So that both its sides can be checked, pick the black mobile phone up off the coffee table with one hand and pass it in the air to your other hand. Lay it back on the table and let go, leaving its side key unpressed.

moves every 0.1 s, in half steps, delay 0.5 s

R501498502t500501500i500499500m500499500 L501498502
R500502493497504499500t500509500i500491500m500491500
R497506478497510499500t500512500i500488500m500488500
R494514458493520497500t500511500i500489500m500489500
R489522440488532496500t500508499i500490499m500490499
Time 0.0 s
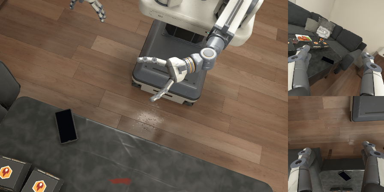C566 R468725438500600500595500469126t500425646i512574647m488574647e488673450 L531702348407507463463463585126t500575645i512426647m488426647e600700392

R486526428484540494500t500507500i500496500m500496500
R485524423483544492500i500496500m500496500
R486524425482548491500t500499501i500497500m500497500
R486522428481550489500t500509502i500488501m500488501
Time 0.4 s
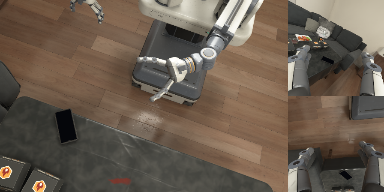C566 R468727435501600498593499464112t500435646i512564647m488564647e488674449 L531702348407508463463463585126t500575645i512426647m488426647e600700392

R487520430481550486500t500500499i500499500m500499500
R486518432480550484500t500512500i500492500m500492500
R487518434482550483500t500497498i500505499m500505499
R488518436482548481500t500497499
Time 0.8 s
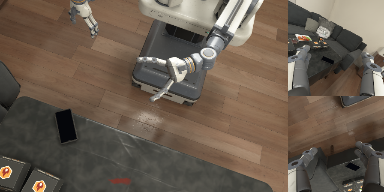C566 R465732420504599487579489440097t500442646i512557647m488557647e483678442 L531702348407508463463463585126t500575645i512426647m488426647e600700392

R487516437483548478500
R488516438483548478500
R488516438483548475500
R490516437483546475500
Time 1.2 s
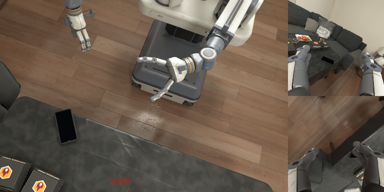C566 R462737405507596473551473418084t500448646i512550647m488550647e478683436 L531702348407508463463463585126t500575645i512426647m488426647e600700392

R488516438484546472500
R488518438485546469500
R487518437485544467500
R488518436485542467500
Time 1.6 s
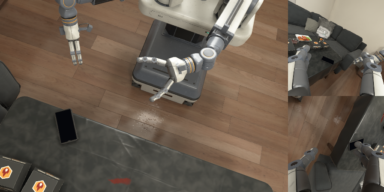C566 R459741391510591460516458410094t500444645i512555646m488555646e474688431 L531702348407508463463463585126t500575645i512426647m488426647e600700392

R488520436485542467500
R488520436486542464500
R487522434487540463500
R488524431486538461500
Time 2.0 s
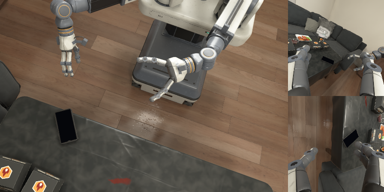C566 R457745378513583447477450416095t500444645i512555646m488555646e469695426 L531702348407508463463463585126t500575645i512426647m488426647e600700392

R488528428488536460500
R487530427488534460500
R488534424488532460500
R488540421490530459500
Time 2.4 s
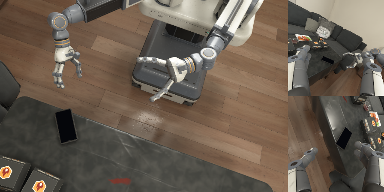C566 R454749364516574435441454433095t500444645i512555646m488555646e465703420 L531702348407508463463463585126t500575645i512426647m488426647e600700392

R488548421491524465500
R490554423493516476500
R493558435496510486500
R497556452
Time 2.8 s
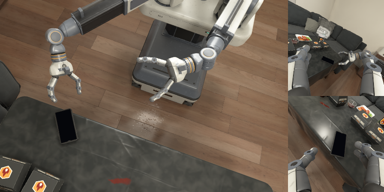C566 R452756349518563425416470455095t500444645i512555646m488555646e460713412 L531702348407508463463463585126t500575645i512426647m488426647e600700392

R501544468
R502528484
R501514494
hold
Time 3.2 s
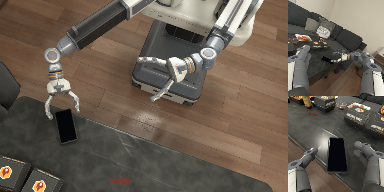C566 R449766332520555419406489469095t500444645i512555646m488555646e456726400 L531702348407508463463463585126t500575645i512426647m488426647e600700392

hold
R501496502
hold
R501496502
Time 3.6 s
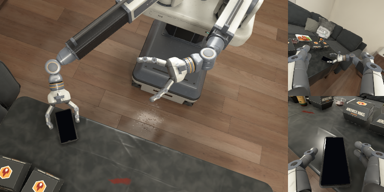C566 R449775326520555419405490470095t500444645i512555646m488555646e454735393 L531702348407508463463463585126t500575645i512426647m488426647e600700392

R501494502
hold
R501494502
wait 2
R502506503
R502516503498498501500
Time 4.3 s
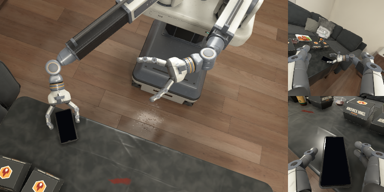C566 R449775326520555419405490470095t500444645i512555646m488555646e455736393 L531702348407508463463463585126t500575645i512426647m488426647e600700392

R502522503
R502522503
R502518503
R501514502
R500510500
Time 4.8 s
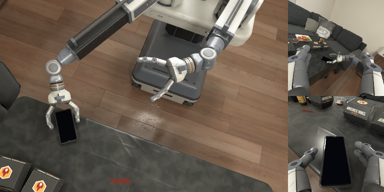C566 R449776327520555419405490470095t500444645i512555646m488555646e455736393 L531702348407508463463463585126t500575645i512426647m488426647e600700392

R500506500
R503504501
R503504501
hold
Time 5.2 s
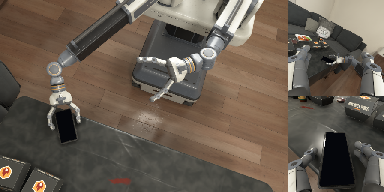C566 R449781327520554418405489470095t500444645i512555646m488555646e455741394 L531702348407508463463463585126t500575645i512426647m488426647e600700392

Rt500511500i500491500m500491500
Rt500515500i500487500m500487500
Rt500514500i500488500m500488500
Rt500508500i500488500m500500501
Rt500493500i500495500m500503500
Ri500495500
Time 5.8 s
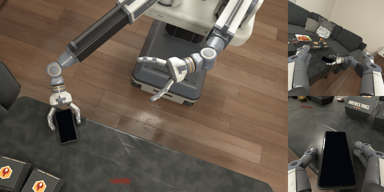C566 R449782327521554418405490470094t500444645i512555646m488555646e454742394 L531702348407508463463463585126t500575645i512426647m488426647e600700392

Rt500501501m500494500
Rt500510500i500492499m500487499
Rt500517499i500488498m500483499
hold
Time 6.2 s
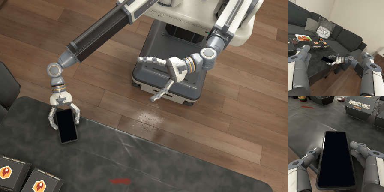C566 R450782327521554418405490470075t500453645i512542646m488547647e454742394 L531702348407508463463463585126t500575645i512426647m488426647e600700392

Rt500518498i500491499m500484499
Rm500482498
Rt500518498i500496500
R500494500m500481498 L502500496497502499500t500492500i500509500m500509500
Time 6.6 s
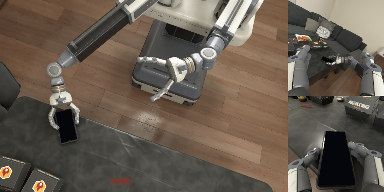C566 R450782327520554418405490470072t500452646i512537646m488545647e454742394 L531702348407508463463463585126t500575645i512426647m488426647e600700392

R500482500 L508506490493504497500t500488500i500512500m500512500
R512460497 L514512481488508493500t500489500i500511500m500511500
R531438496 L523516473482512491500t500491500i500510500m500510500
R552428495498494501500 L527520468473516489500t500493500i500504500m500504500
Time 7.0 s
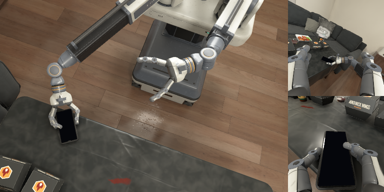C566 R450782327521554418405490470064t500454645i512525645m488545647e455742394 L531702348407508463463463585126t500575645i512426647m488426647e600700392

R568430491495484503500 L528522467471518488500i500504500m500504500
R578440487490472507500 L528522467468520488500t500502500i500502500m500502500
R582452486488466508500 L528520470468520488500t500492502i500511501m500511501
R582460486486464507500 L528518470469520489500t500499500i500500499m500500499
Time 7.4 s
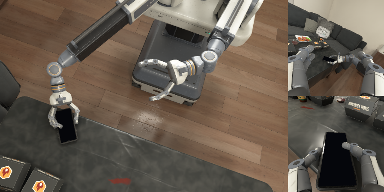C566 R450779327520554418405489470062t500456645i512523645m488547646e455739394 L532704346407508465465468588110t500564646i512437647m488437647e601701389

R579464486483462507500 L526518471467520491500t500489500i500508500m500508500
R579468486480462506500 L526518471466522492500t500502498i500496499m500496499
R578472487480462506500 L524516472466522492500t500503499
R576474488478462507500 L524516472467522493500
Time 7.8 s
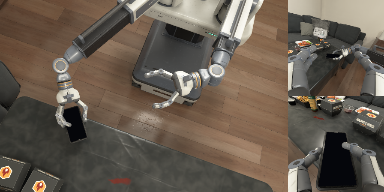C566 R463766325527552419409486461062t500456645i512523645m488547646e463729392 L537709339404510476474489596099t500558646i512443647m488443647e606703378

R575474486477462506500 L526516473467522493500i500498500m500498500
R575474486476464504500 L524518472468522495500
R577474485474464505500 L526518471467522498500
R578474487473466503500 L525520469467522498500
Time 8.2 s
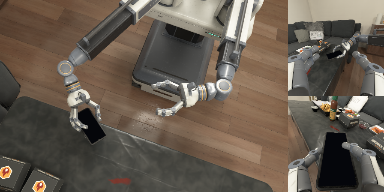C566 R480759322545545423423476441062t500456645i512523645m488547646e468727388 L542713333402512487489513599086t500552646i512448647m488448647e610706365

R579474486472466502500 L524522467466522499500
R580472487472468502500 L520526465467522501500
R582470486474470501500 L518530462469522501500
R578470487476476499500 L510532465477518501500
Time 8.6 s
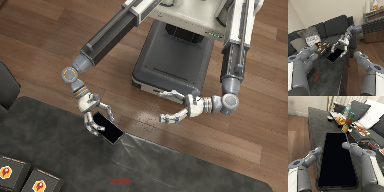C566 R496754319563536431442462428062t500456645i512523645m488547646e473728381 L548717327401515500505536593096t500557646i512444647m488444647e614707352

R569472488480480499500 L496534469484512501500
R552476492484486498500 L487530480491506501500
R534480494490492499500 L484520491
R518486498 L489508498
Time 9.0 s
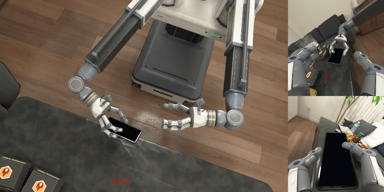C566 R513749316577525442461447425062t500456645i512523645m488547646e479729372 L552723321402517512519557580096t500557646i512444647m488444647e617711339

R507492500497498499500 L494500499499500498500
hold
hold
hold
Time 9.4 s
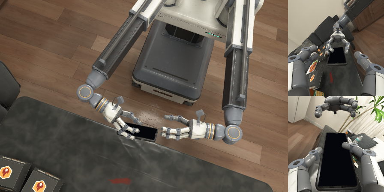C566 R527744314585517451471436428062t500456645i512523645m488547646e487729366 L552730314403518519526567570096t500557646i512444647m488444647e616717328

hold
L501496502
L502494503
L502492503
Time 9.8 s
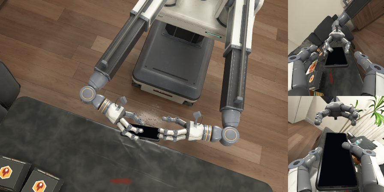C566 R529743313586516452473435429062t500456645i512523645m488547646e488728364 L551732313404519519527567569096t500557646i512444647m488444647e614718327

hold
hold
hold
L493506497
L487516492501502502500
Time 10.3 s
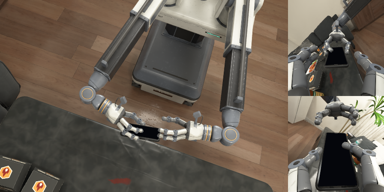C566 R529743313586516452473435429062t500456645i512523645m488547646e488728365 L551731314404519519527567569096t500557646i512444647m488444647e614717327

L479526487
L477532484501502502500
L477532484
L481526486
L486516493
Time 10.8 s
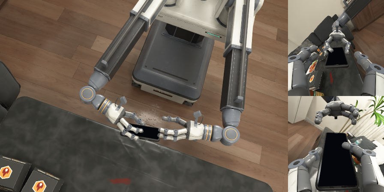C566 R529743313586516452473435429062t500456645i512523645m488547646e488728365 L550731313404519519527567569096t500557646i512444647m488444647e614717327

L491508497t500494500i500504500m500504500
L497504499t500486500i500512500m500512500
L500500500t500488500i500512500m500512500
Li500512500m500512500
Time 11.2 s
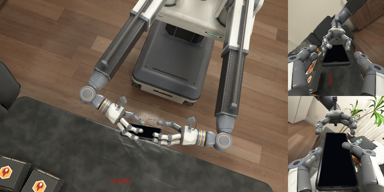C566 R529743313586516452473435429062t500456645i512523645m488547646e488728365 L546738310404517521527567569096t500557646i512444647m488444647e610724323

Lt500503500i500512500m500499500
Lt500509500i500512500m500499500
Lt500504500i500503500m500501500
Lt500488499i500506499m500512499
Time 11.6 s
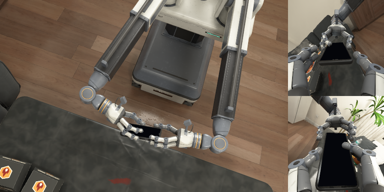C566 R529743313586516452473435429062t500456645i512523645m488547646e488728365 L544741309404517521527567569087t500552646i512448647m488448647e608726321

Lt500473497i500514497m500522498
Lt500467494i500521495m500527496
Lt500472495i500516496m500528496
Rt500511499m500484499 Lt500469493i500513497m500534494
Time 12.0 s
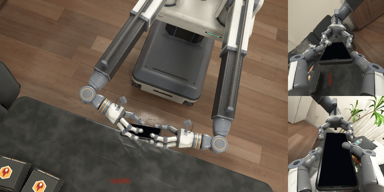C566 R529743313586516452473435429062t500456645i512523645m488547646e488728365 L544741309404517520527567569075t500550646i512463647m488452647e608726321

R501498502t500503500m500494500 L500498500i500508498m500537493
R501500502t500499500i500501500m500501500 Li500505499
Rt500497500i500502500m500502500 L500500500m500537494
R499500506t500496500i500504500m500502500
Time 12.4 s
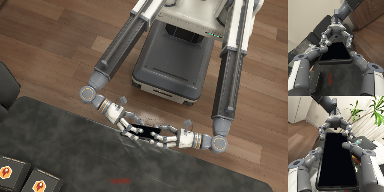C566 R529743313586516452473435429062t500456645i512523645m488547646e488728364 L544741309404517521527567569062t500544645i512476644m488453646e608726321

R489496509t500495500i500506500m500503500 L501500502
R475492517t500488500i500523501m500511500 L499498503500500500500m500539493
R454486533t500482500i500532502m500519500 L494500502502498499500
R440480547503504501500t500476500i500538502m500518501 L484504501503496498500
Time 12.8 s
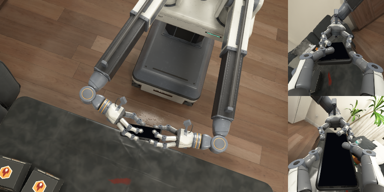C566 R529743313586516452472435429063t500455645i512523645m488548646e488729364 L544741309404518521527567569054t500542645i512488641m488452646e608726321

R436476559513516498500t500484501i500527501 L468508499509490496500
R443474562522528497500m500507500 L453512495513484494500
R450474562526538495500t500496500i500509499 L442514493519480492500
R457472558527542494500i500505499 L438516490521474491500
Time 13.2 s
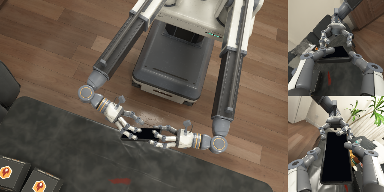C566 R527743315586516452472435430076t500449645i512531645m488553646e486728366 L544742309404518521527567570054t500541645i512489641m488451647e608727321

R460474555528544491500t500499499 L436516490523472492500
R463476553525546491500 L437514492523470492500
R467476551521546488500 L437514492524468493500
R468474550521546488500 L438514493526468495500
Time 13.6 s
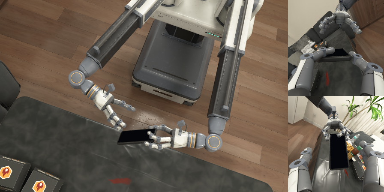C566 R514739325581519444464441428126t500427646i512569648m488571647e479723380 L537744308403520515525561575054t500541645i512489641m488451647e603728323

R467474551520548487500 L438514493526468495500
R468474553517548486500 L440516492524466496500
R466476554513546484500 L438518493523466499500
R465476552512544485500 L438522493523468499500
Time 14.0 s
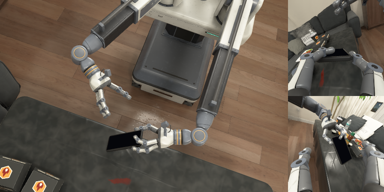C566 R505734336562528427439457433126t500425646i512574647m488574647e483715400 L524748305403525501513547587054t500541645i512489641m488451646e592729329

R464478548508540487500 L439530495522470500500
R470478542505532489500 L447538497517472501500
R478484532503522493500 L478544503513480498500
R486488522502512496500 L508544509508490494500
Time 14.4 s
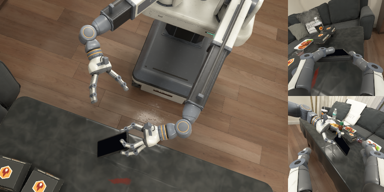C566 R497730346538534414416473452126t500425645i512574647m488574647e491708417 L511752303406530484493530595054t500541645i512489641m488451646e579729336

L525544512504496492500
R499496503500502500500 L527544511503498491500
L523546509504500488500
L517546508504500488500
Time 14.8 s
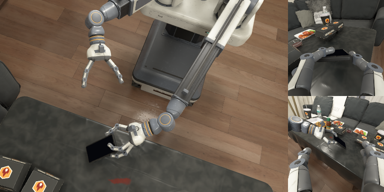C566 R490726356516537409404484476126t500425645i512574647m488574647e497703429 L499759301411534469473516595054t500541645i512489641m488451646e566733342

R501498502 L511542505503500491500
L507534503503500491500
L504524502
L504512502502500496500
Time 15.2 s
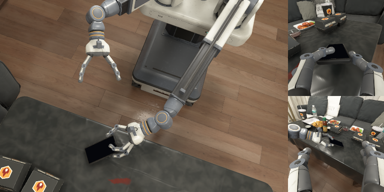C566 R487725358512538408403486482126t500425645i512574647m488574647e498702432 L502769303415540466469513594054t500541645i512489641m488451646e567739345

L501504502
hold
hold
hold
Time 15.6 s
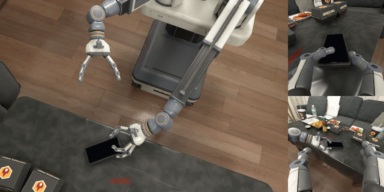C566 R487725358512538408403486482126t500425645i512574647m488574647e498702432 L504779304418547468470513595054t500541645i512489641m488451647e567743345

L501498502t500473495m500539493
L501500502
L503504501
L502504499
L500504500
L500504500
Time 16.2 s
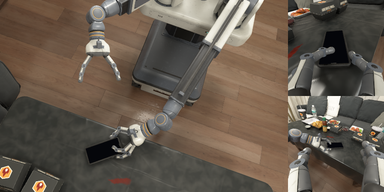C566 R487725358512538408403486482126t500425645i512574647m488574647e498702432 L505781304419548468470512595053t500540645i512489641m488451647e567744345

L501506502
L501496502
hold
hold
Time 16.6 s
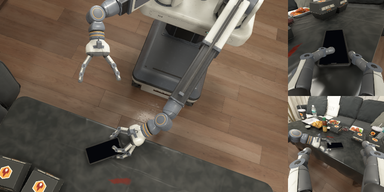C566 R487725358512538408403486482126t500425645i512574647m488574647e498702432 L505782304419548468470512595053t500541645i512489641m488451647e567745345

hold
hold
hold
Lt500481497m500528497
